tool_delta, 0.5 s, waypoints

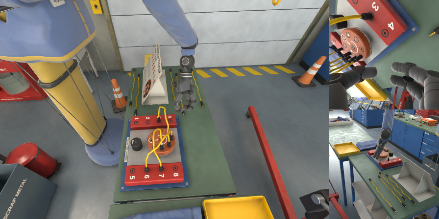R 95 651 559, -5 83 -56, 68 44 59, 27, tips 0 -26 158, 15 24 161, -15 24 160. Base. Camera 808, -1 75 66, 100 1 0

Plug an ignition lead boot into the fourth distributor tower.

R539557491490493388501t500500500i500500500m500501500 B500500500
